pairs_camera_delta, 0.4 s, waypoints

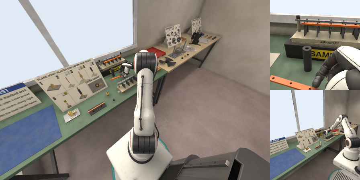R -151 -152 976, -49 76 44, -53 -65 54, 1, tips 25 49 155, 26 78 157, 10 64 91, -15 60 82, -31 59 74. Base. Head -41 48. Camera 669, 0 -67 -75

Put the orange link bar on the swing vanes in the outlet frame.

position x=+27 y=-19 z=-48 rotation rx=-0.1 ry=-0.4 rz=-1.4 grip=-1 thumb thumb_x=+1 thumb_y=+5 thumb_z=-2 index index_x=+1 index_y=-4 index_z=-2 middle middle_x=+0 middle_y=+0 middle_z=+0 ring ring_x=+0 ring_y=+0 ring_z=+0 little little_x=+1 little_y=+0 little_z=+0 | base forward=+0 left=+0 turn_left=+0.0 | head pan=+0.1 tilt=+0.0
